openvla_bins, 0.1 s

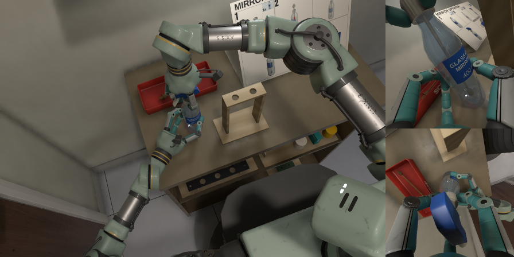R -15 -87 801, 10 41 91, -56 78 -29, 28, tips 0 -24 146, 18 12 146, -17 10 146. L -17 -48 906, 48 -82 32, 87 40 -28, 40, tips 0 49 146, 7 -16 140, -8 -16 139. Base. Camera 883, -10 -41 -90

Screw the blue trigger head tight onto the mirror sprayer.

128 128 128 131 142 158 22 128 131 127 126 127 126 130 127 125 128 128 128 128 128 128 44 128 128 128 128 128 128 128 128 128 128 128 128
